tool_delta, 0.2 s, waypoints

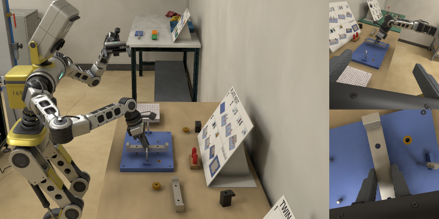R -66 811 1455, 37 93 0, 2 0 -100, 26. L -235 550 1949, 23 22 -95, -97 5 -23, 110. Base. Camera 869, 1 40 92, 100 -1 0

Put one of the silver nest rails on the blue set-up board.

R499501505500500500474 L500500500
